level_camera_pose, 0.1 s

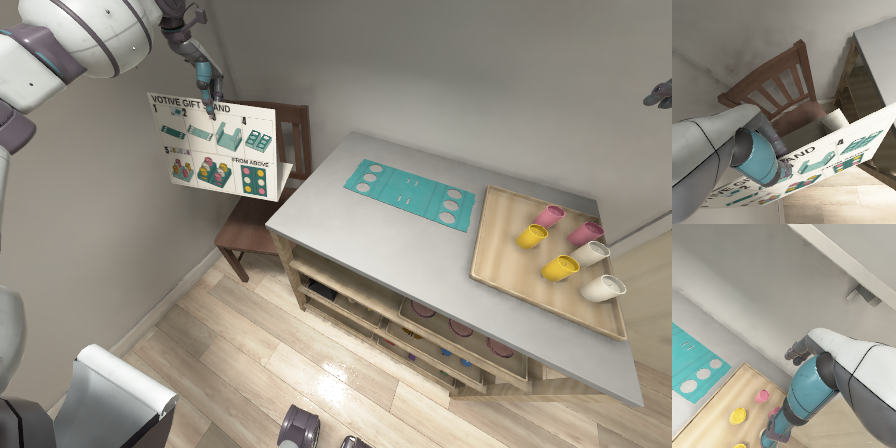R 533 167 342, 0 100 0, 37 0 93, 119, tips 21 -13 152, 30 130 154, 6 130 155. L -383 328 711, -5 87 -49, -10 -49 -86, 0, tips 20 -47 153, 27 -64 154, 6 -66 154. Base. Head 22 52. Camera 1375, 0 79 61, 100 0 0
R633542335500600500537500593119t500500500i500500500m500500500 L404582428495587451490451414000t500500500i500500500m500500500 B500500500 E500500

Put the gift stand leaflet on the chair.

L404594428495587451490451413000t508470487i502516493m500508496 E499500
